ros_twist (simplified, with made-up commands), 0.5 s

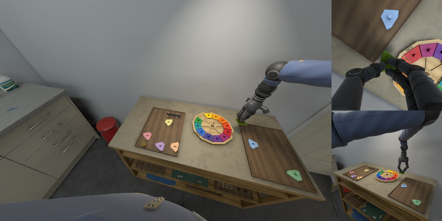R 807 -307 115, 0 0 -100, -64 77 0, 0, tips 0 -13 176, 15 10 178, -15 7 177. Base. Camera 134 22 709, 66 25 -70, 35 -94 -1

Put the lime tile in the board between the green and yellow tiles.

twist: {linear: {x: 0.003, y: 0.088, z: 0.000}, angular: {x: 0.00, y: -0.01, z: 0.68}}
gripper: {position: 0.000}
thumb: {thumb_x: 0.000, thumb_y: 0.000, thumb_z: 0.000}
index: {index_x: 0.000, index_y: 0.000, index_z: 0.000}
middle: {middle_x: 0.000, middle_y: 0.000, middle_z: 0.000}
cmd_vel: {linear: {x: 0.000, y: 0.000}, angular: {z: 0.000}}
